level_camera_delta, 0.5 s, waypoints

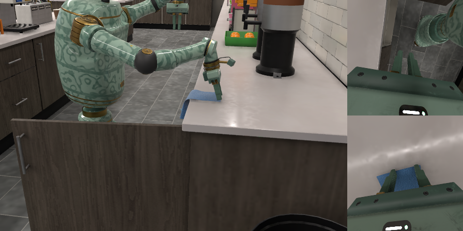R 201 479 1408, 28 96 -4, -16 1 -99, 46. L 19 259 1860, -4 96 -29, -99 1 15, 14. Camera 1366, 0 38 93, 100 -1 0

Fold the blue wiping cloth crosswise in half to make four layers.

R569504483500500499501 L501500500500500500500
